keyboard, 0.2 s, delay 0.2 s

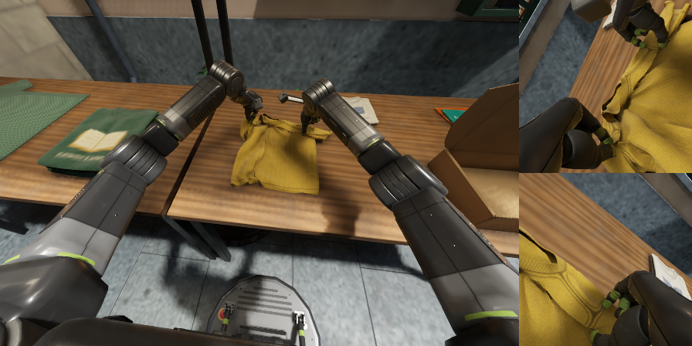R 175 452 569, 1 100 -1, 25 1 97, 20, tips 15 22 124, 15 71 125, 6 43 74, -10 40 66, -22 39 59. L -40 406 571, -16 98 14, -66 0 -75, 0, tips 14 -40 125, 16 -54 126, 6 -45 63, -10 -43 56, -22 -42 51. Base. Camera 1292, -1 80 61, 100 1 0

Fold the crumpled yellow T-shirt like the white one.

R> x7 thumb 0 5 0 index 0 -5 0
